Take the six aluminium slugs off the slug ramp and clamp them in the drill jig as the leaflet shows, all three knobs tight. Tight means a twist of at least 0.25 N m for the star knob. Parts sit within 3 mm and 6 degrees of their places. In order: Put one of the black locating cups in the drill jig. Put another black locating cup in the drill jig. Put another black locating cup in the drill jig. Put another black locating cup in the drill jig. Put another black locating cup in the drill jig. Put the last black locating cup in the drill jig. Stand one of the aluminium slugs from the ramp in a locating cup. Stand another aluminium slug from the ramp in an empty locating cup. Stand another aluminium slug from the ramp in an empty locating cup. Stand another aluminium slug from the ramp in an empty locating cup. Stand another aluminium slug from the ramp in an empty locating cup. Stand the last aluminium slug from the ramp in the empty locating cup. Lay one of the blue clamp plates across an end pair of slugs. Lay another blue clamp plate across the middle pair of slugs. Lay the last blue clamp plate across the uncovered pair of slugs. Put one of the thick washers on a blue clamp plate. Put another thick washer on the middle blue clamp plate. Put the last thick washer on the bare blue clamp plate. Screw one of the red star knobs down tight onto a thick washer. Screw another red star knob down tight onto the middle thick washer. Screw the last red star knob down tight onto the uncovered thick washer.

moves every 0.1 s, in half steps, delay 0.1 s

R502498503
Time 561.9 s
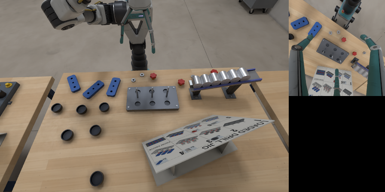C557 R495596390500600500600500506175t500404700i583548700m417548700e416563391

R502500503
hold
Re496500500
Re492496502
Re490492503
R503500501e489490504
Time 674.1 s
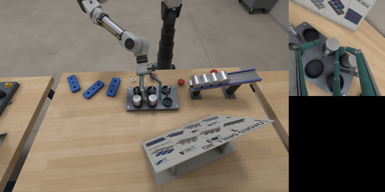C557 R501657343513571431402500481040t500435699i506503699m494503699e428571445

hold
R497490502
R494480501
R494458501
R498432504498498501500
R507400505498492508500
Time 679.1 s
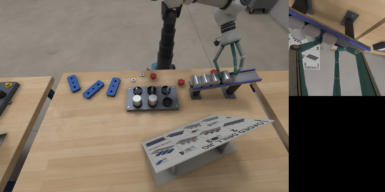C557 R612628363525567430594467501041t500434700i506503699m494503699e511547409

R515504505t500502500
Rt500506500
Rt500508499
Rt500508499
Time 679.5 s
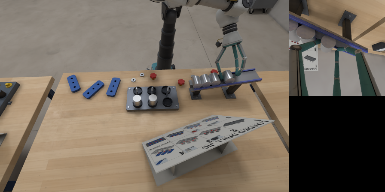C557 R614629363525567430594466501040t500435700i506503699m494503699e513548409

hold
Rt500500499
Rt500495500
Rt500502501i498499500m502499500
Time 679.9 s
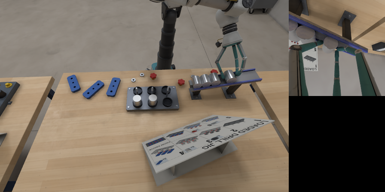C557 R614629364525567430594466501037t500439699i506503699m494503699e513548409

R501498502499502498500t500507501i497498499m503498499
Rt500517500i486492494m514492494
Rt500526498i474486486m525486486
R504498502500500500500t500529496i467483480m533483480
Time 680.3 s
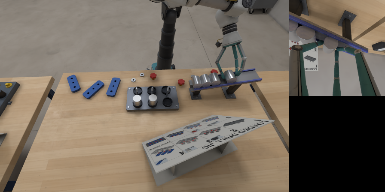C557 R614629363525567430594466501028t500447699i504500699m496500698e513548409

hold
Rt500530495i464481480m535481480
hold
R501496502
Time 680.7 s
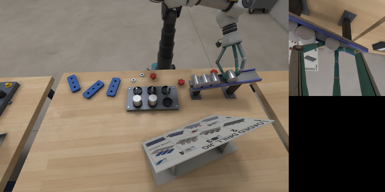C557 R614629363525567430594466501026t500449699i503501699m497501698e513548409

R499490503
R497482502m536480479
R495470503
R492460502
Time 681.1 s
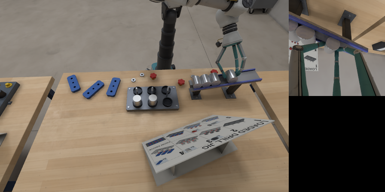C557 R614628363525567430594466501026t500450698i503501699m497501699e512547409

R490450503
R489446502
R492458502
hold
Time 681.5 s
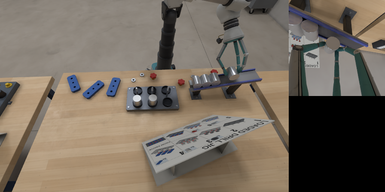C557 R613621363525567430594465501026t500450698i504501699m497501699e509543410

hold
hold
hold
R497458502504510491500
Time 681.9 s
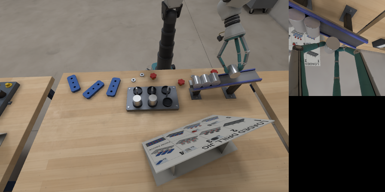C557 R612619363525567430594465501026t500450698i504501699m497501699e509542410

R491418501510524478500
R470378496517542462500i464480478
R446368494525554451500
R409394483529566442500
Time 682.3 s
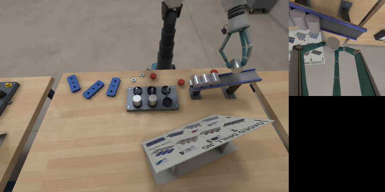C557 R608605362524568431586452482026t500450698i504501699m497501699e503538410

R382432476529574435500
R365480470532580431500
R360514470531584429500
R366540472531586429500
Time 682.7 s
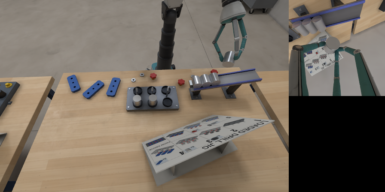C557 R589599358521572434549434443026t500450698i503501699m497501699e484541411

R373554472531588429500
R380564472529590430500
R383570473530592432500
R384574475528594433500
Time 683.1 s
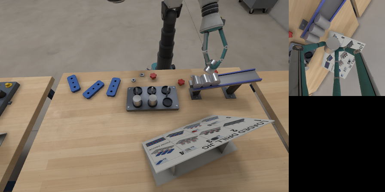C557 R569608353518576437490438422026t500450698i503501699m497501699e468551414

R385578477528594433500
R384580479525594435500
R384580479524594438500
R381582479521590441500
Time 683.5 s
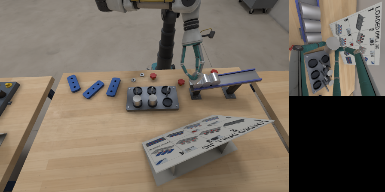C557 R550622349515579441434463434026t500450698i503501699m497501699e455562420

R380586477521588444500
R384590479517578449500
R393590483514568457500
R412584488510550469500
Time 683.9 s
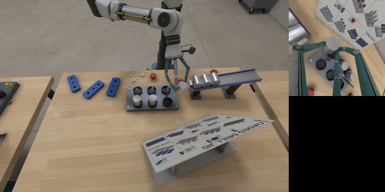C557 R532636345512582443406492468025t500450698i503501699m497501699e445569428

R433578492507532480500
R460566498
R480554502
R496534505
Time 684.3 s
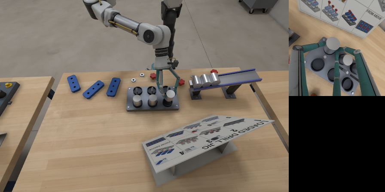C557 R523647343511582444402501481025t500450698i503502699m497501699e441573432

R500518504500502500500
hold
hold
hold
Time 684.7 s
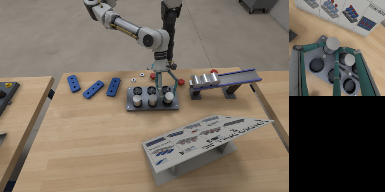C557 R522651344511582445402501483025t500450698i503502699m497501699e441574432

hold
R502502503
R502506503498500501500
R503510501
R502508499
R504506495
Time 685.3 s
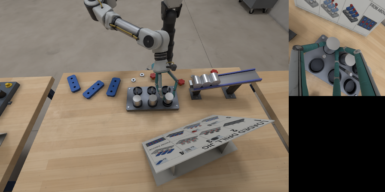C557 R523652343511582444402501482025t500450698i503502699m497501699e442575432

R503504494
R502508496493500500500
R500510504485500497500
R498514513477500497500
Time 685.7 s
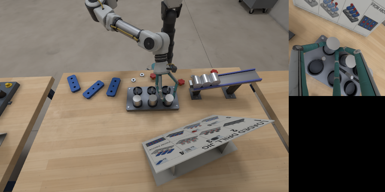C557 R523654342510581443402500483025t500450698i503502699m497501699e442576432

R497514515475500496500
R497514515479500496500
R498510513482500497500
hold
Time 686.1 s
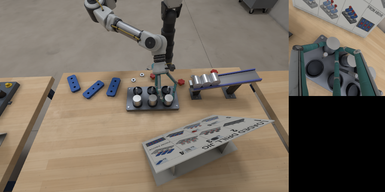C557 R522656343512574434402500482025t500450698i503502699m497501699e439578435

hold
hold
R502498503
hold
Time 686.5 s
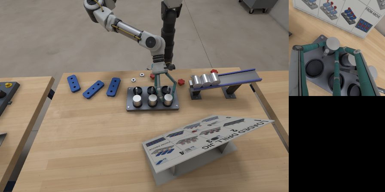C557 R522656343513571431402500482025t500450698i503501699m497501699e438579436

hold
R502500503t500483500i502502500m498502500
Rt500481499
Rt500481499
Rt500493500i500501500
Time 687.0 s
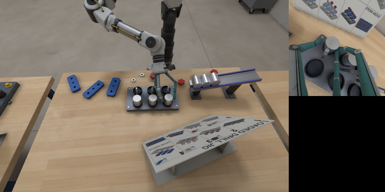C557 R522657344513571431402501482042t500431698i506503699m494503699e439579436

Rt500502501
Rt500505501
Rt500504501
Rt500502501
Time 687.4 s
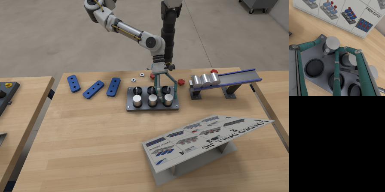C557 R522657344513571431402501482040t500435699i506503700m494503699e439579436

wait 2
R498490501
R495480499
R495458496
R499434498498498501500
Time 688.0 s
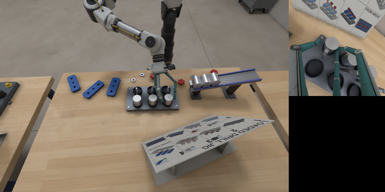C557 R522655343513571431402500482040t500435700i506503700m494503699e438578436

R506404499498490508500
R514380504495478519500e487448498
R531370510493458536500
R551372517489440553500
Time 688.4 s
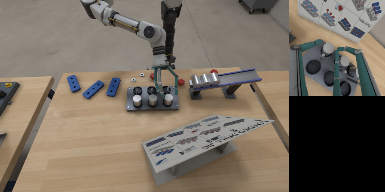C557 R523639343514571431404492473040t500435700i506503700m494503699e436571436

R574392524485426566500
R590416528483418575500
R601442534481416578500
R602460533480414581500
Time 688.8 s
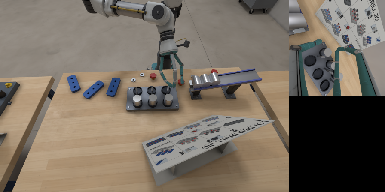C557 R536624347516570431432457441040t500435700i506503700m494503699e442565430

R602474533480414581500
R601480531478412582500e563464454
R599482528477412580500e563458457
R601482527475412581500
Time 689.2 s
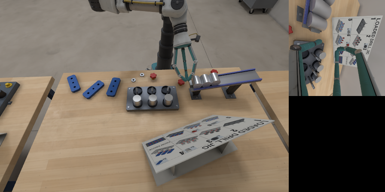C557 R552621351519569430489431429040t500435700i506503700m494503699e452559422

R601482527475414581500
R604480528475414581500
R608478527474416580500
R611478528474416580500
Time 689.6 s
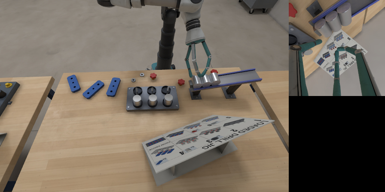C557 R568618355522568430550431448040t500435700i506503700m494503699e465552416

R618482531473418578500
R621484534473424573500
R620494535476436562500
R607502533481450548500
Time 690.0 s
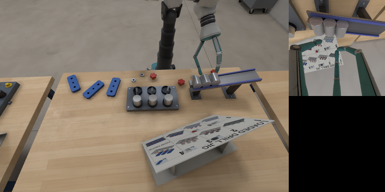C557 R586616360524567430588454486040t500435700i506503700m494503699e483543411

R581522525488468530500
R551536517
R526532508
R510520506
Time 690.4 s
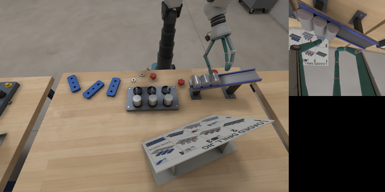C557 R597620363525566430594466501040t500435700i506503700m494503699e494543409

hold
hold
hold
hold
R503514501
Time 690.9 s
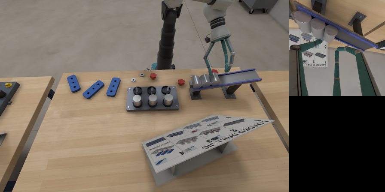C557 R597621363525566430594466501040t500435700i506503700m494503699e494544409

R506528499
R507536500
R508534502
R509526504
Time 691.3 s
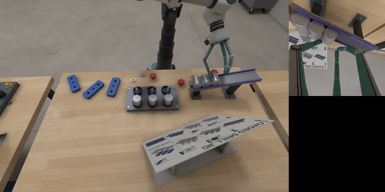C557 R598626363525566430594466501040t500435700i506503700m494503699e496546409

R510520506
R516516504
R523516503t500499500
R529518502t500498500
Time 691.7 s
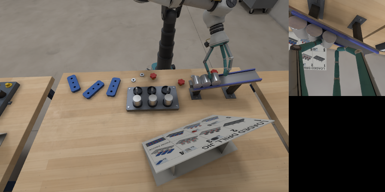C557 R600629363525566429594466501039t500435700i506503700m494503699e498548409

R533516502502500499500
R525510504
Rt500502500
Rt500504500
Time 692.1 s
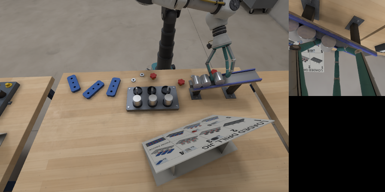C557 R603631363525567430594466501041t500433699i506503700m494503699e502550409

R504498502t500506500
Rt500506500
hold
Rt500503501
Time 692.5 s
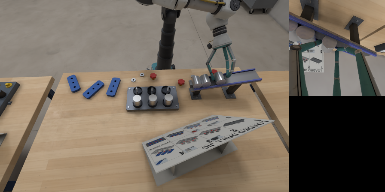C557 R604631363525567430594466501038t500438699i506503700m494503699e502550409

Rt500500501
Rt500497501
Rt500494500
Rt500498499i498499500m502499500
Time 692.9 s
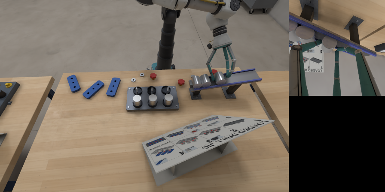C557 R604631363525567430594466501040t500434700i506503700m494503699e502550409

Rt500502500i496498499m503498499
Rt500513500i486492493m514492494
Rt500524499i474486486m525486486
R504498502t500530497i467483480m533483480
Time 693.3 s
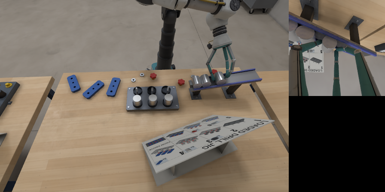C557 R604631363525567430594466501030t500444700i504498698m496498698e502550409

hold
Rt500528496i462482480m538482480
hold
R502498503
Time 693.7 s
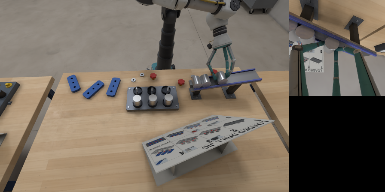C557 R604631363525567430594466501027t500447699i503499699m497499699e502550409

R499492503i462481478m538481478
R499484503
R497472502
R496458500
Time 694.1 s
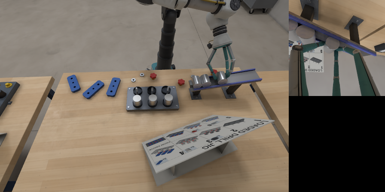C557 R604630363525567430594466501027t500447699i503499700m497499700e502549409

R492452502
R492452502
R492462502
hold
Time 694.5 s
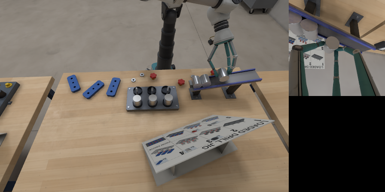C557 R602623363525567430594466501027t500447699i503499700m497499700e499545409

hold
hold
hold
R471478505503510494500
R436464505508520482500
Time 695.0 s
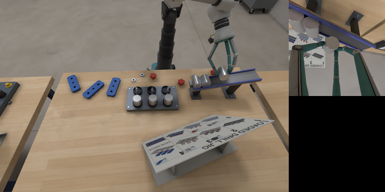C557 R602622363525567430594466501027t500447699i503499700m497499700e498544409

R390456506514534469500
R357460504519546457500
R340470507524556449500
R335480510527564443500
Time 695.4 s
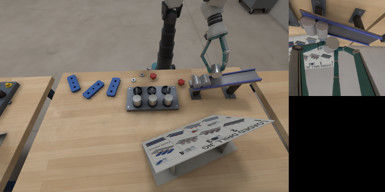C557 R589617363524568431588454485027t500447699i503499700m497499700e484544411

R338486508528570440500i461481477
R342490506528574437500
R347496503528576437500
R350502501528578437500
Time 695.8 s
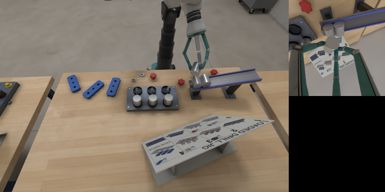C557 R562615364522571433558435450027t500447699i503499700m497499700e459548419

R353506502527582436500
R357504500527584436500
R359502501527584436500
R361502500526584437500
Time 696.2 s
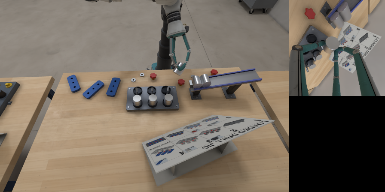C557 R536617363518575436499435424027t500447699i503499700m497499700e435554435

R359508501524584438500
R356516503523586440500e417502604
R352528505522584443500
R352540505521582444500
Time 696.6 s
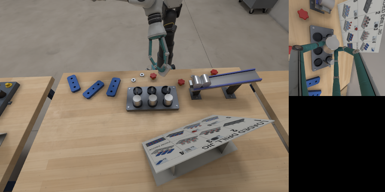C557 R513619363516578439446455429027t500447699i503499700m496499700e422556450

R355560505520580447500
R361576507518576451500
R381592506516568456500
R406600506512556465500
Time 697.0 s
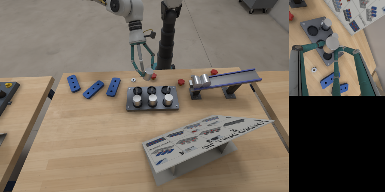C557 R490629363513580442411483457027t500447699i503499700m496499700e414557464

R439596506508540474500
R464586505505526485500
R484568505
R496552505
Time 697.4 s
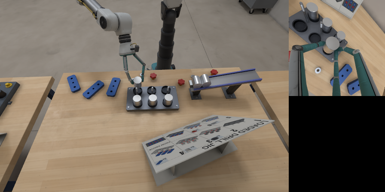C557 R480643363511582443403497476027t500447699i503499700m496499700e413558466

R500532504
hold
hold
R502498503
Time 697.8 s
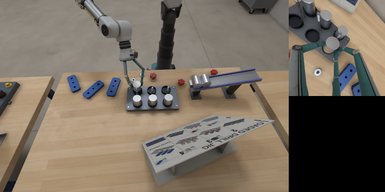C557 R479650363511582444402498478027t500447699i503499700m496499700e414559465

R502496503499500498500
hold
hold
hold
hold
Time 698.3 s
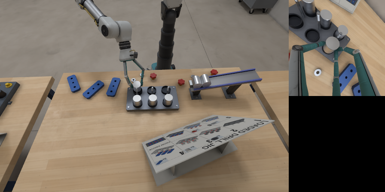C557 R479650363511582443402499478027t500447699i503499700m496499700e414559465

hold
R504502502501500502500
R504508502
R505510501502500503500
R504510500
R505506497
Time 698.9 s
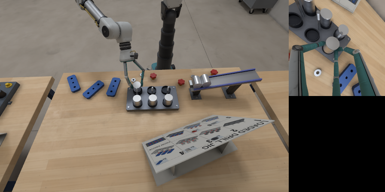C557 R479652363510582444402498478027t500447699i503499700m496499700e414560464

R506504494
R503506498492500498500
R502510503485500497500
R500514512477500497500
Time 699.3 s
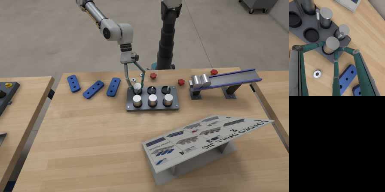C557 R479653362510582443402497478027t500448699i503499700m496499700e414560463

R501516518475500496500
R503516517477500497500
R502512515482500497500
hold
